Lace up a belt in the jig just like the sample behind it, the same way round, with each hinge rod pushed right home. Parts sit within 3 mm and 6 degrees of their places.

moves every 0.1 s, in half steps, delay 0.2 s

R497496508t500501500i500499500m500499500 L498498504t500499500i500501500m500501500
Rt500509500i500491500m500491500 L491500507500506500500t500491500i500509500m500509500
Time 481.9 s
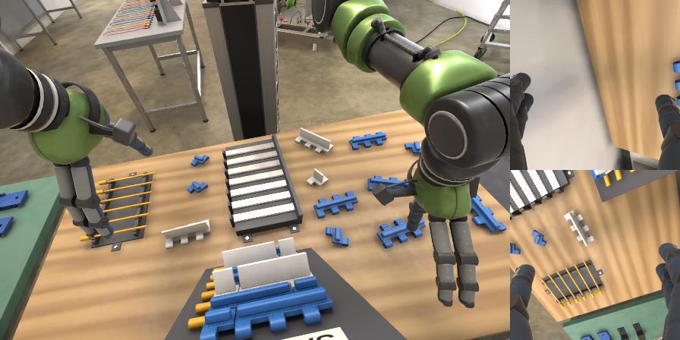C550 R442568302500600500485500401126t500425646i512574647m488574647e429481366 L558598283509588453517545588126t500575645i512426647m488426647e536536380

R497498508498500500500t500512500i500488500m500488500 L482502512500514498500t500488500i500512500m500512500
Rt500511500i500489500m500489500 L478502513500516498500t500489500i500511500m500511500
Rt500510499i500490499m500490499 Lt500489500i500511500m500511500
Rt500511500i500489500m500489500 Lt500489500i500511500m500511500
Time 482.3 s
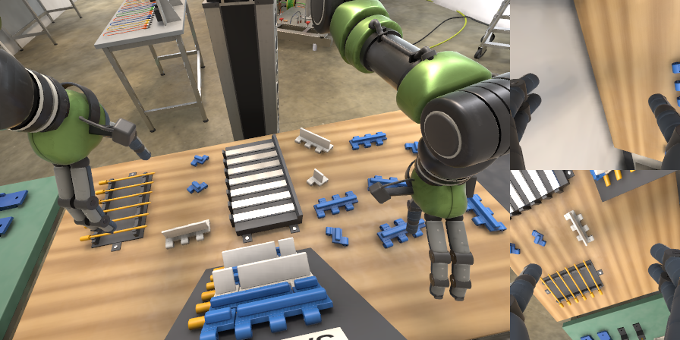C550 R442568302500600500485500401108t500436646i512562647m488562647e429480366 L556599284507588453522545587109t500564646i512438647m488438647e535538381

Rt500511500i500489500m500489500 Lt500489500i500511500m500511500
Rt500512500i500488500m500488500 Lt500489500i500511500m500511500
Rt500511500i500489500m500489500 Lt500489500i500511500m500511500
R498500512t500511500i500489500m500489500 Lt500489500i500511500m500511500
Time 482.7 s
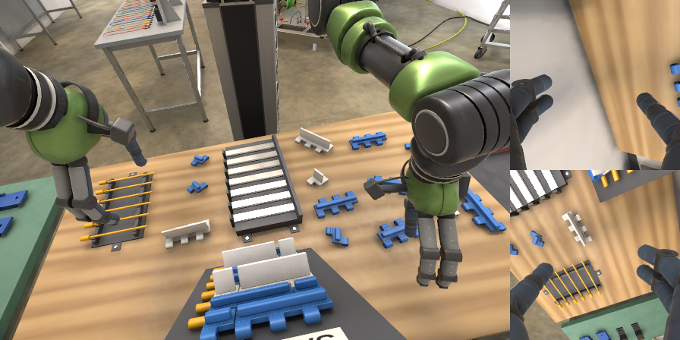C550 R442567302500600499485499401083t500449646i512549647m488549647e429480366 L555599285506588453524545586084t500551646i512450647m488450647e535538382

Rt500511500i500488500m500488500 Lt500489500i500511500m500511500
Rt500512500i500488500m500488500 L497496506t500489500i500512500m500512500
Rt500512500i500488500m500488500 L495494505t500488500i500512500m500512500
Rt500512500i500488500m500488500 Lt500488500i500512500m500512500
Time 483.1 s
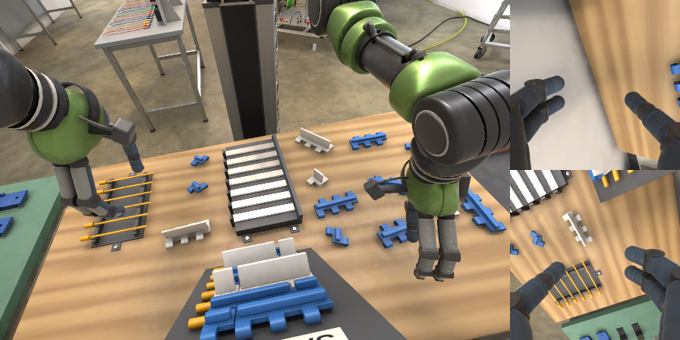C550 R442567302500600499485499401055t500463646i512535647m488535647e429480366 L555599285506588453524545586057t500538646i512463647m488463647e535538382

Rt500504499i500498499m500498499 Lt500491500
Rt500512497i500490498m500490498 Lt500492498i500507499m500507499
Rt500505500i500495500m500495500 Lt500497500i500503500m500503500
Ri500496501m500496501 Lt500494498i500505499m500505499
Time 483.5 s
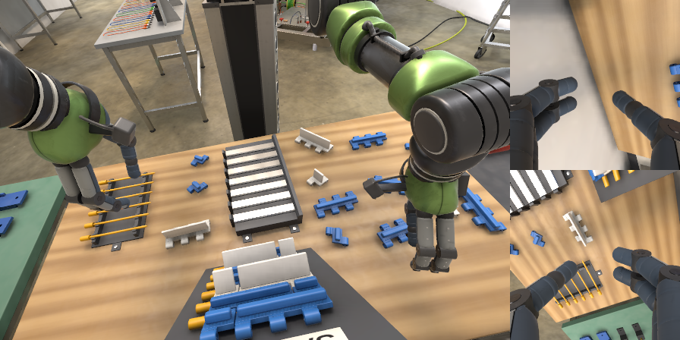C550 R442567302500600499485499401035t500474645i512526646m488526646e429480366 L555598285506588453524545586033t500526646i512475647m488475647e535538382

Rt500502500i500498500m500498500 Lt500485495i500512497m500512497
Rt500500501i500499500m500499500 Lt500497499i500503499m500503499
R495500509500502500500 Lt500503502i500499501m500499501
R491506507498504502500t500499500
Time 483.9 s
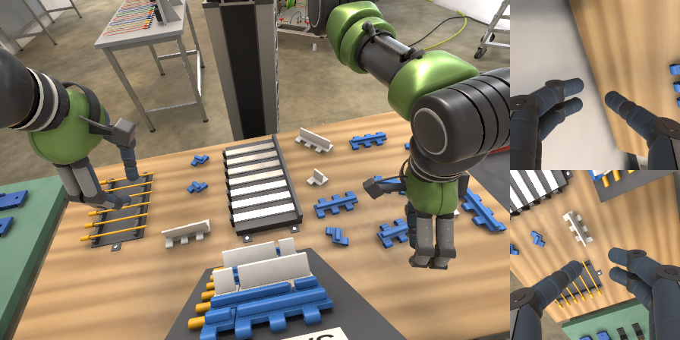C550 R442567302500600499485499401026t500478645i512522646m488522646e429480366 L555598285506588453524545586016t500516643i512482645m488482645e535538382

R486518502498510504500
R480530499495516507500
R473540491491522509500
R465548490486530512500
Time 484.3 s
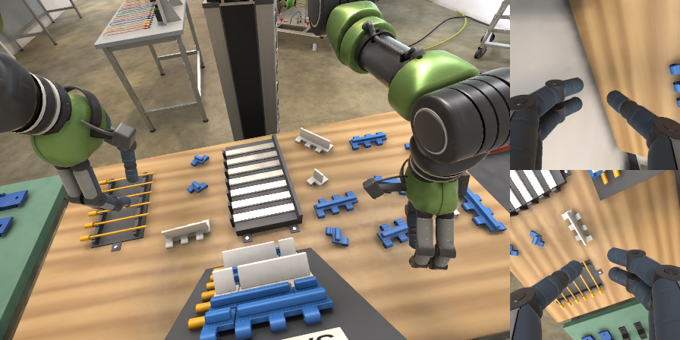C550 R441570302498600499481498402026t500478645i512521646m488521646e428485367 L555598285506588453524545586025t500522646i512479647m488479647e535538382

R459562493484536514500e482570518
R452570496484544516500e478578528
R445578501482550516500e475598535
R440582509482556516500 L499498504
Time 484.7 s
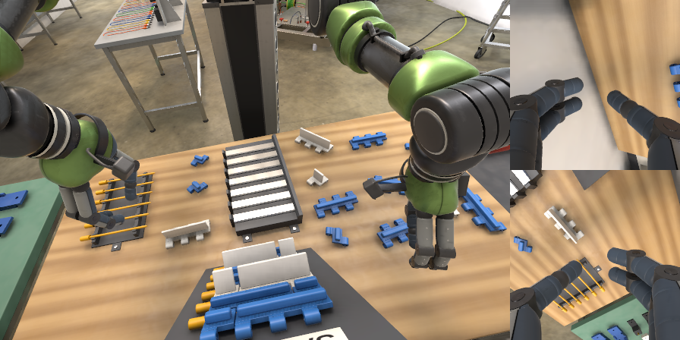C550 R435580299490599493464489407027t500478645i512521646m488521646e426496370 L555598285506588453524545586025t500522646i512479647m488479647e535538382

R435586518480562516500
R434588530480568516500
R434588542480572514500
R436586556482576512500
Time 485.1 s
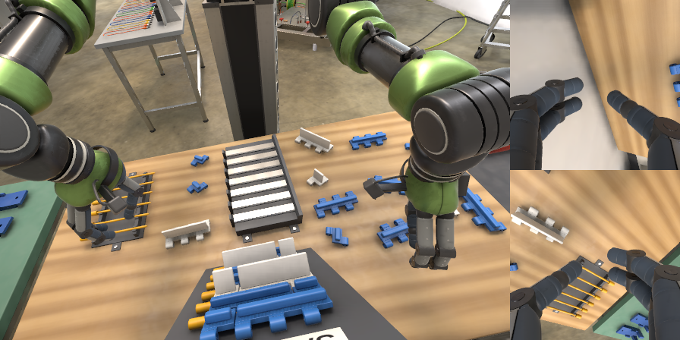C550 R425593300478597488437477426027t500478645i512521646m488521646e422515378 L555598285506588453524545586025t500522646i512479647m488479647e535538382

R439582569483580510500
R443576584483584506500
R450568594484584502500
R456558605484584498500
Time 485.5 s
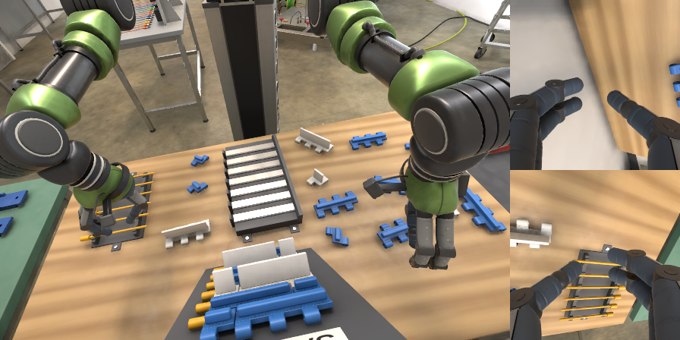C550 R416606308468594491416468456027t500478645i512521646m488521646e418529389 L555598285506588453524545586025t500522646i512479647m488479647e535538382

R466550611486584496500
R475540616487582492500
R485530617487580488500
R491520618490576487500
